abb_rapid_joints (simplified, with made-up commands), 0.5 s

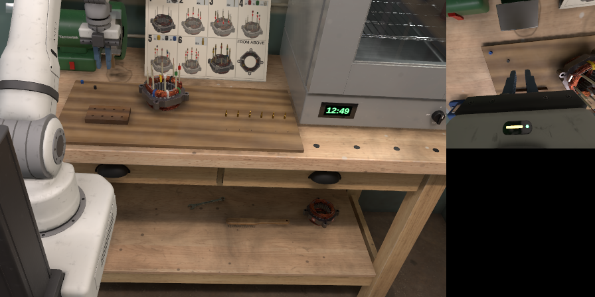R joints 1 39 93 0 49 -1, 641 -7 108, -1 0 -100, 2 -100 0, 18. Torso joints 569. Base. Camera -548 -306 767, 77 -6 -63, -1 -100 7
MoveAbsJ [0.6,38.9,92.6,-0.3,49.0,-1.3], v10, fine, tool0;
g_MoveTo 18.5;
Set_torso [569.4];
Set_base [0.0,0.0,0.0];

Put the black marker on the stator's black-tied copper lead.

MoveAbsJ [-2.8,44.5,92.2,0.1,43.5,1.8], v150, fine, tool0;
